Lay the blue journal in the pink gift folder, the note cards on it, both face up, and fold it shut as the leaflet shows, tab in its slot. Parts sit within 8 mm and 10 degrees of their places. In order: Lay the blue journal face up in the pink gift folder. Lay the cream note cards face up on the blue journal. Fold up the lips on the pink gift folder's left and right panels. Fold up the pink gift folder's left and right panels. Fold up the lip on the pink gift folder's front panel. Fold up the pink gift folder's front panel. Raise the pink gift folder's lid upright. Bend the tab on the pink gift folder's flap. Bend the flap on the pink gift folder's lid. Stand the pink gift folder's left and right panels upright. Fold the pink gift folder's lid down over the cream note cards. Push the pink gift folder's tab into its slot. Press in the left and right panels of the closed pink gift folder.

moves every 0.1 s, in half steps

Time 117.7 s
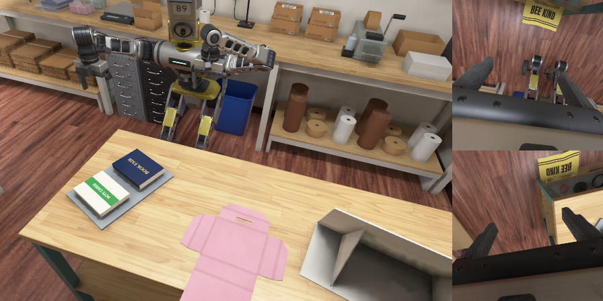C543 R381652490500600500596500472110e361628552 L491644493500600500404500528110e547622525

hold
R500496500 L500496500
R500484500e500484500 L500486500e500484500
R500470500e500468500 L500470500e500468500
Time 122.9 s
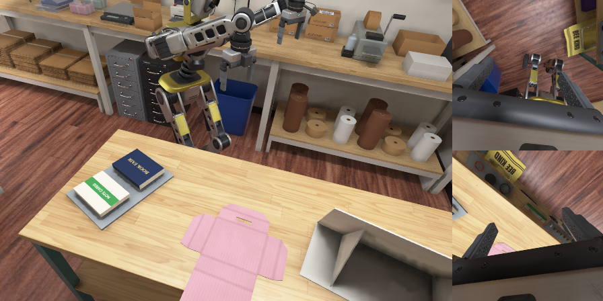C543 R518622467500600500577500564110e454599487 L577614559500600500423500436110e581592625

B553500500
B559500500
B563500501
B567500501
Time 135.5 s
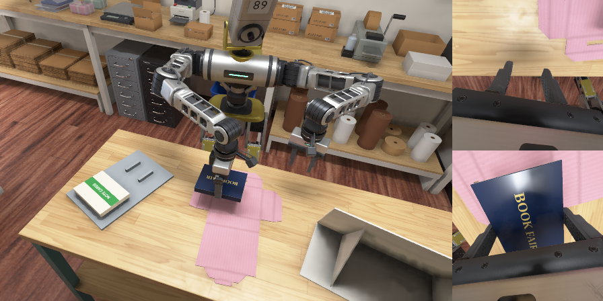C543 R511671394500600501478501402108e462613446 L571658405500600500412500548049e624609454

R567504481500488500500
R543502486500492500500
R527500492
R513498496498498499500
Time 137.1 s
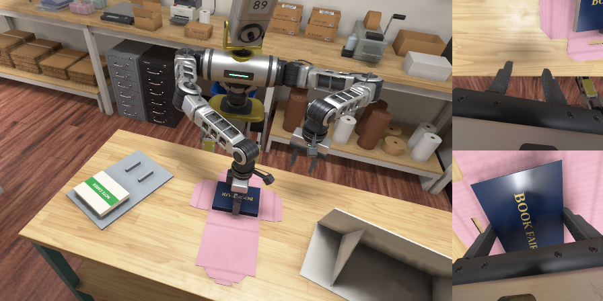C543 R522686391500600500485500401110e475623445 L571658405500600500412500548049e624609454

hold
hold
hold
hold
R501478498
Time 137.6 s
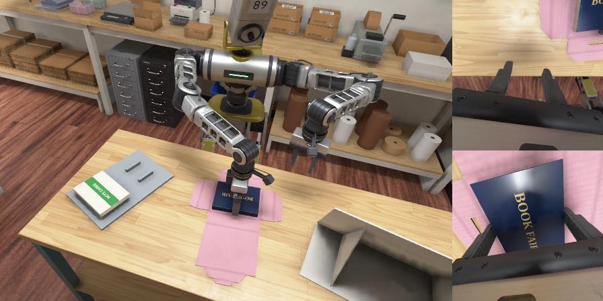C543 R522686391500600500485500401110e475623445 L571658405500600500412500548049e624609454

R500452500
R488430505500502500500
R471426512500504500500
R446440521500508500500e429448506
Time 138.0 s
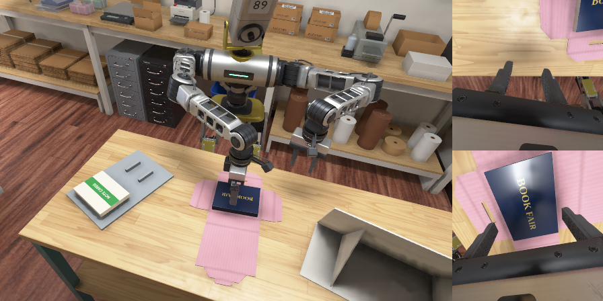C543 R518672393500600499483499401110e471616446 L571658405500600500412500548049e624609454

R424462533500512500500
R409476541502514501500
R401482543503516499500
R397484546503516499500
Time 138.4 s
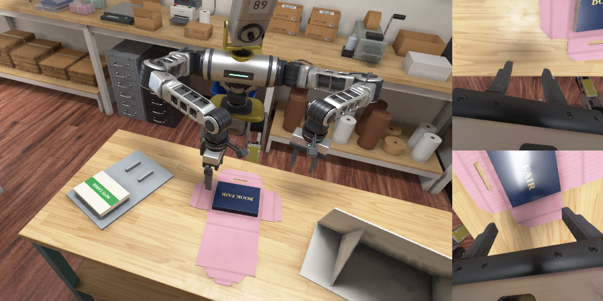C543 R498666401500600500472500404110e449608449 L571658405500600500412500548049e624609454

R395486547500516500500
R395488545500516500500
R396490540502516501500
R395492529502516501500
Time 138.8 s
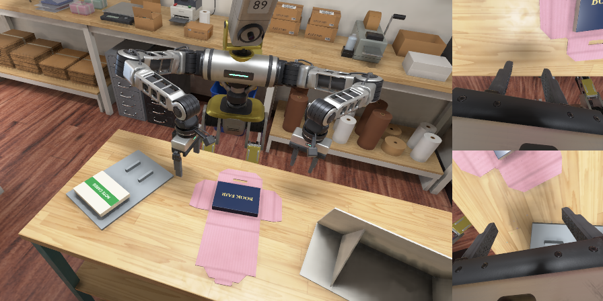C543 R476664410500600499461499408110e427606459 L571658405500600500412500548049e624609454

R394496517502514501500e436498550
R396498505502514501500
R400498493502514501500
R401502478500514500500
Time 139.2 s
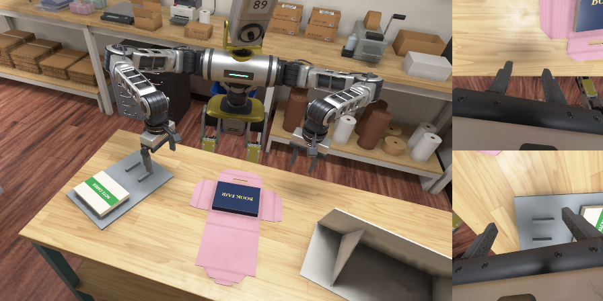C543 R454663409500600500452500412110e415607469 L571658405500600500412500548049e624609454

R401504464500512500500
R402508458502512501500
R403510452502512501500
R406510451499512502500
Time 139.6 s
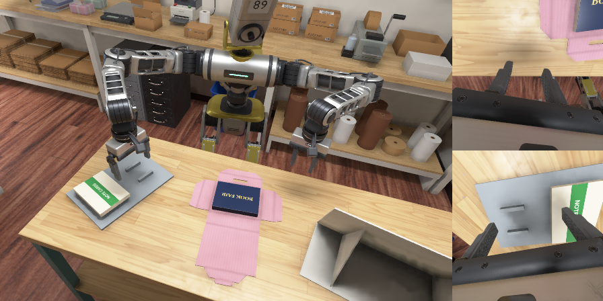C543 R434665400501600501444501417110e413610469 L571658405500600500412500548049e624609454

R411508454499510502500
R424508460499508502500
R440508464499508502500
R459506474
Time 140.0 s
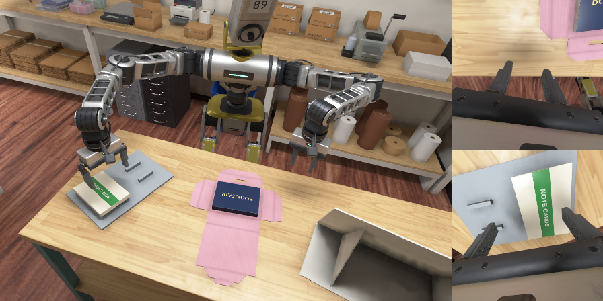C543 R418666392500600501439501421110e418613464 L571658405500600500412500548049e624609454

R477504484497504501500
R490502493
hold
hold
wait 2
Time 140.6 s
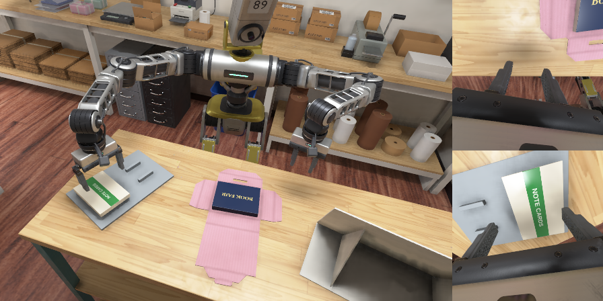C543 R416667391500600500438500422110e419614463 L571658405500600500412500548049e624609454

hold
R499500497
hold
R501500498
hold
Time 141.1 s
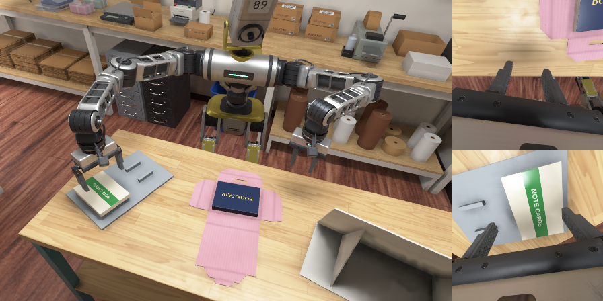C543 R416667390500600500438500422110e419614462 L571658405500600500412500548049e624609454

hold
R492518494495500506500
R482536486488500510500
R482542486488500510500
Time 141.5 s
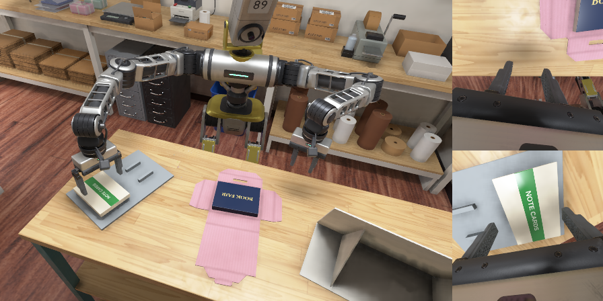C543 R414672388496600494438493422110e418615463 L571658405500600500412500548049e624609454

R488538489489500508500
R494534495
R496530500
R496520498
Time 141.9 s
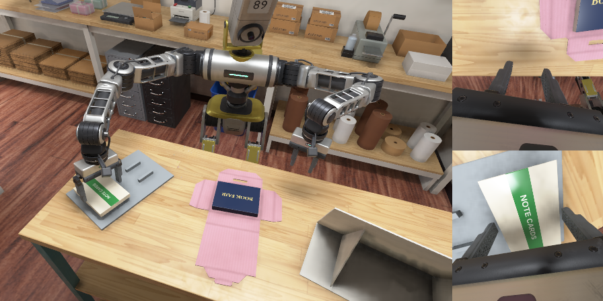C543 R413679387493599491438488422110e416618464 L571658405500600500412500548049e624609454

R496512495504500497500
R497508496507500495500
R499512497511500492500
R501510498512500490500
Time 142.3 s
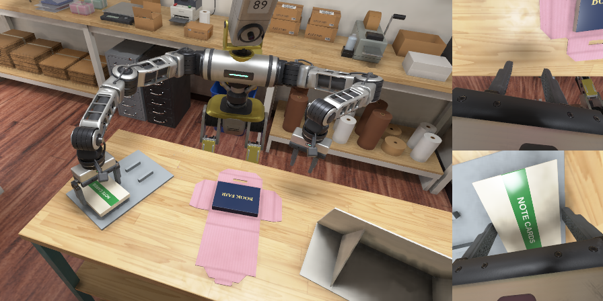C543 R412681387497600497438496422110e420621461 L571658405500600500412500548049e624609454

R500510500511500492500
hold
hold
hold
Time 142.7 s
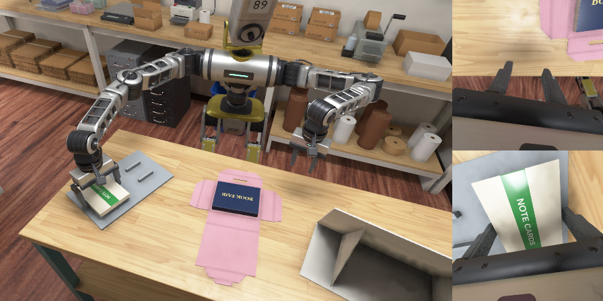C543 R412682387500600500438500422110e425623457 L571658405500600500412500548049e624609454

R500500500500500500460
R500500500500500500460
R500500500500500500490
R500500500500500500490
R500500500500500500490
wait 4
R503474504
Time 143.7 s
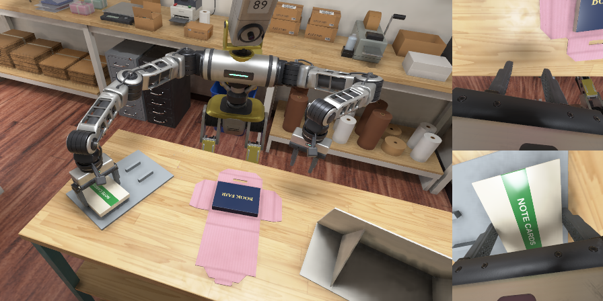C543 R412682387500600500438500422104e425623457 L571658405500600500412500548049e624609454

R504448509
R516430517498498499500
R534430525500496500500e473450531
R558444532500494500500
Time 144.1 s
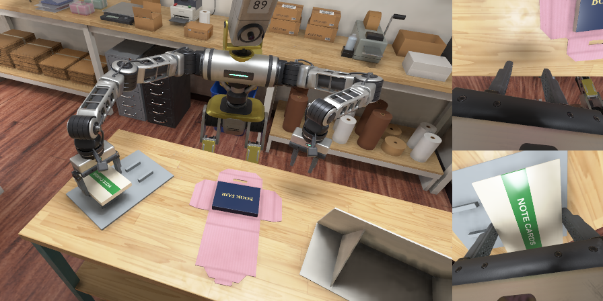C543 R416669390500600500439500421104e420615462 L571658405500600500412500548049e624609454

R578464541501490498500
R594484544501488498500
R602494546501486498500
R603496545500486500500
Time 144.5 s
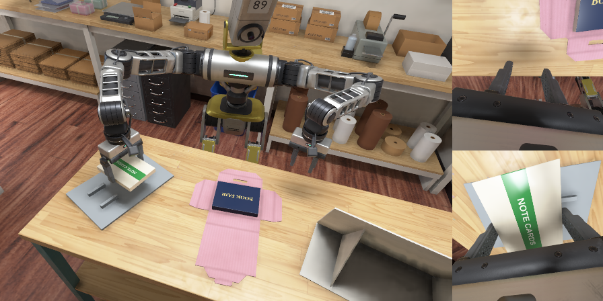C543 R435664399500600500446500416104e414610469 L571658405500600500412500548049e624609454

R599492543500486500500
R603494540501486498500
R607500538501486498500e521482486
R606500526500486500500e534482475
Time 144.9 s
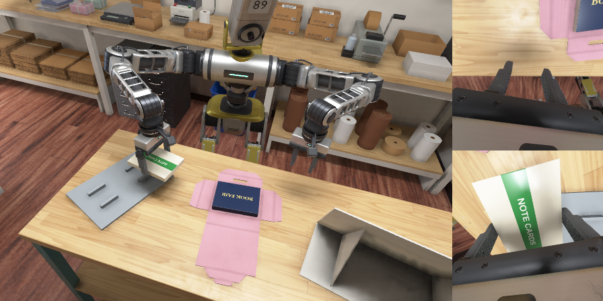C543 R456664408500600500455500411104e416607468 L571658405500600500412500548049e624609454

R605500514500486500500
R604502500501486498500
R604504487501486498500
R602508472500486500500
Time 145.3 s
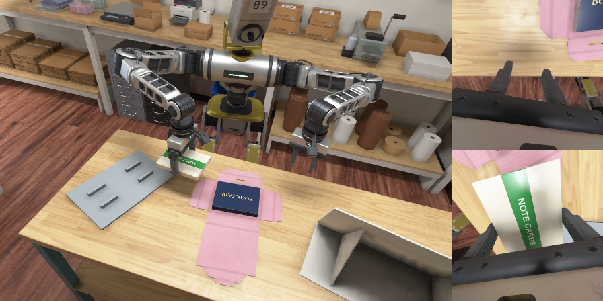C543 R478664409500600500464500407104e427605460 L571658405500600500412500548049e624609454

R602510461500486500500
R602512452500486500500
R604512448498486499500
R601514449498486499500
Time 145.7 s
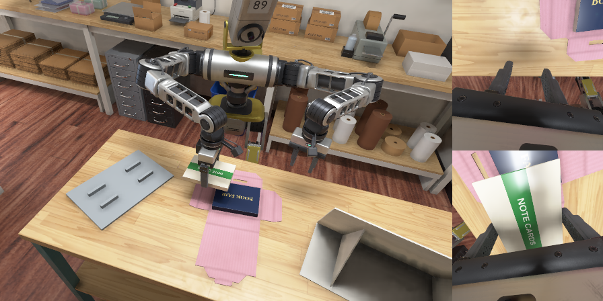C543 R501667400500600501474501403104e449609449 L571658405500600500412500548049e624609454

R592514453498486499500
R577512461498488499500
R561508469498490499500
R541506478498494499500
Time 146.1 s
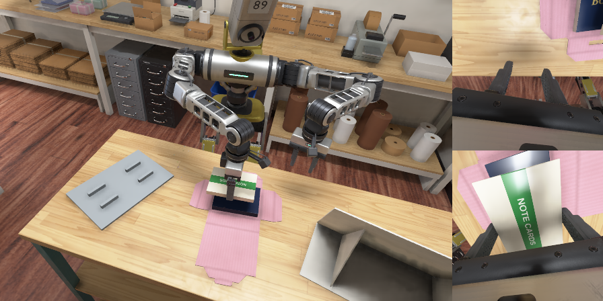C543 R518669392500600501483501401104e471614446 L571658405500600500412500548049e624609454

R525504486497496501500
R511502492
hold
R498498499500500500500
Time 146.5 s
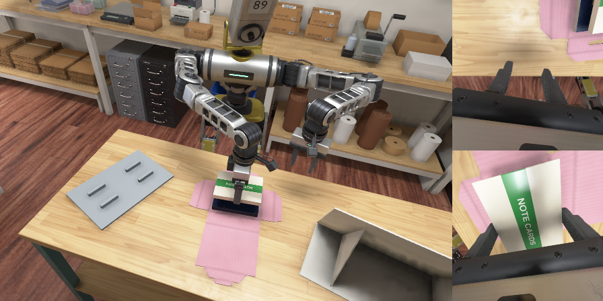C543 R521670390500600500485500401104e476616447 L571658405500600500412500548049e624609454

hold
R500500500
R500514500
R499530502
R499538502
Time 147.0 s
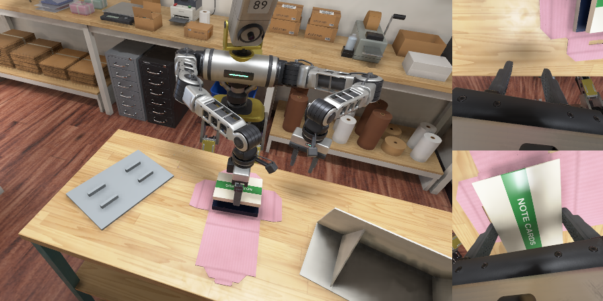C543 R521673390500600500485500401104e476617446 L571658405500600500412500548049e624609454

R500538504
R501530503
R501520503
R502514501
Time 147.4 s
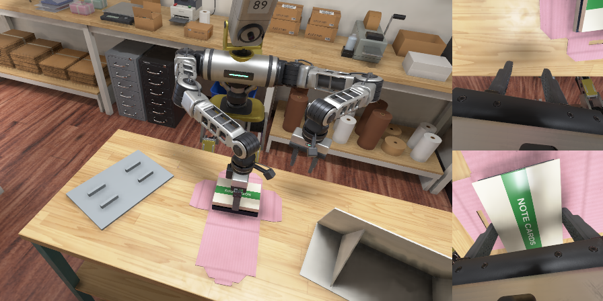C543 R521680391500600500485500401104e475620446 L571658405500600500412500548049e624609454

R500510500500500500514
R500506500
hold
hold
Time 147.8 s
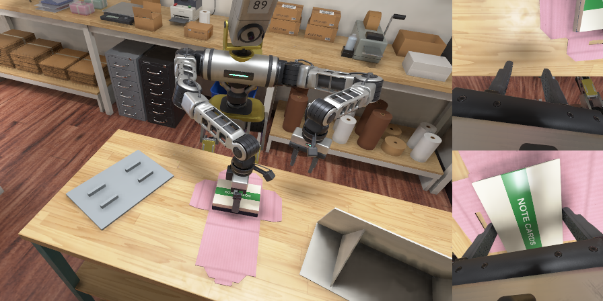C543 R521681391500600500485500401110e475621446 L571658405500600500412500548049e624609454

hold
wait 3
R499476502
R497454501501502498500
R490446502501514498500
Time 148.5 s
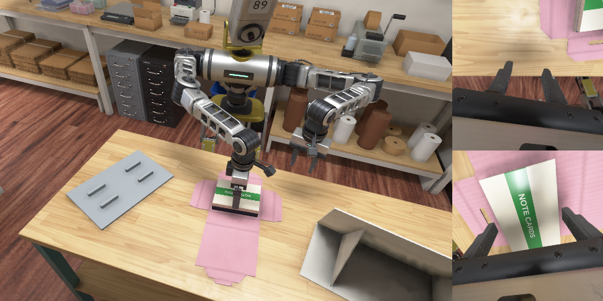C543 R521675391501600500483500401110e474619446 L571658405500600500412500548049e624609454

R480458503502526501491
R469474504501540498500
R461490505501550498495e456478502 L499502497
R456496506501554498500 L490512486500494500500
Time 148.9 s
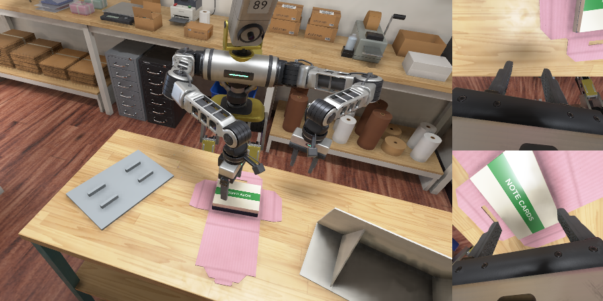C543 R514671392501600500453501412096e468614446 L571658404500600500412500548049e624609453

R456496506503554499494 L478524473501488503500
R456496506503556499500 L464538456501480503500
R458498507501556498494 L456548446500474504500
R458498507501554498500 L453552444500472504500
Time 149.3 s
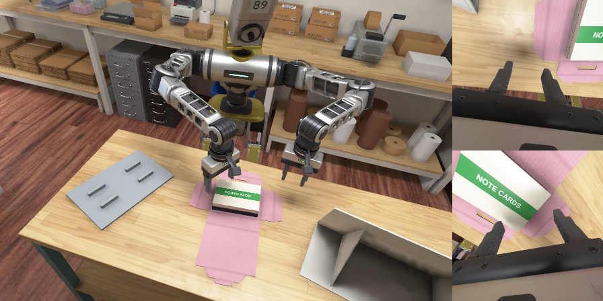C543 R505670393503600500422502437084e457611447 L563667395498600501406497533049e616611447

R458498507503554499493 L453548446500472504500
R459502506503556499500 L460542455501476503500
R461508505501556498487 L467534465501482503500
R462514503501556498500 L479524475499488502500
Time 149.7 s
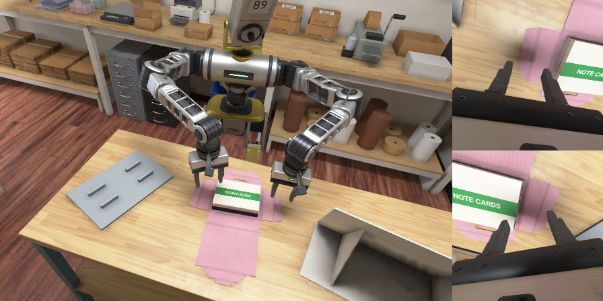C543 R496671394504600500404504474064e449609449 L555675386495600502402495518049e606616440

R462520503501554498490 L488514485499492502500
R464524504501550498500 L495506493
R470524505503544499496
R478518502503532499500 L500500500
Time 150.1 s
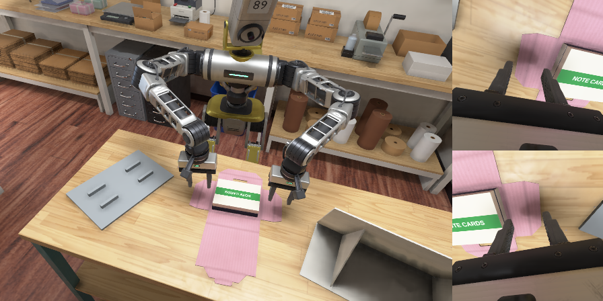C543 R489676395505600500401505509050e442610451 L554676384495600501401495515049e603617439

R487512502500520500500
R495504502500510500500
R498500499
hold
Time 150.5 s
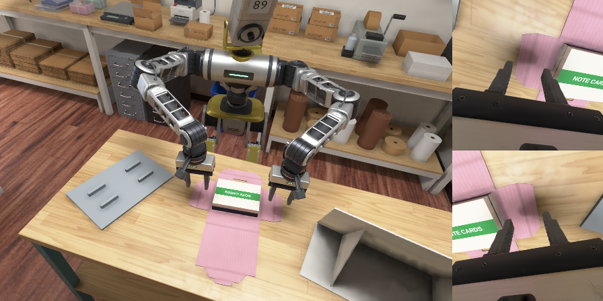C543 R488676395505600500401505516050e441610451 L554676384495600501401495515049e604617439

hold
R500520500 L500520500
R501540498498500499500 L500540500499500502500
R501548498 L500546500
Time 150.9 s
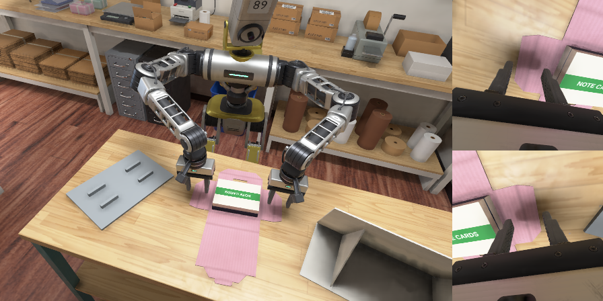C543 R488682395506600499401506515050e441612451 L554682384494600501401494515049e604619439

R499538497499498497500 L500538500
R500528500 L499528502
R501518498 L497518501
R505512498 L493510501
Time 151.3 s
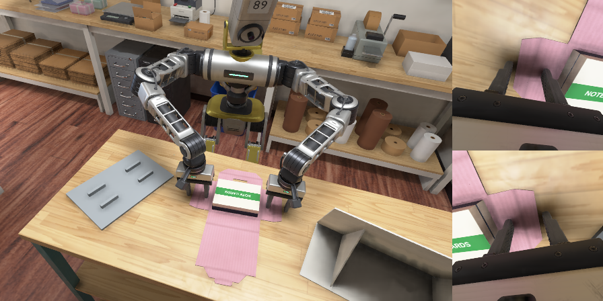C543 R488687394507600499401507514050e441616450 L554687385494600501401494515049e604622439

R512506499 L487508502
R517506498 L486504502
R520506497 L486504502501500503500
L488504501
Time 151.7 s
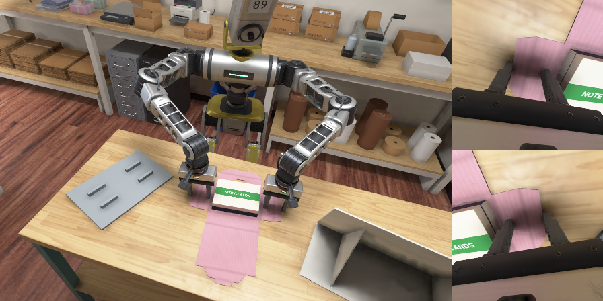C543 R490687394505600499401505515052e443616449 L552687385494600500401494515050e603622438

R512506499
hold
hold
R512496499499500497500 L490496502501500503500
R514488498501500498500 L488488501500500500500
